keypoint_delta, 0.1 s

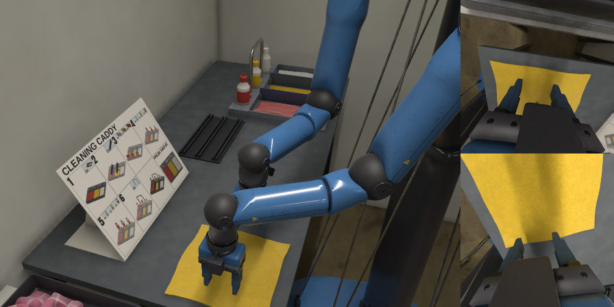R 53 810 854, -1 100 1, -93 -1 37, 60. L -19 815 672, -1 100 1, -93 -1 36, 60. Base. Camera 1708, 0 56 83, 100 0 0

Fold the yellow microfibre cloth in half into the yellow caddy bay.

R486518512503500502501501497 L491519508501500497503498501 B500500500
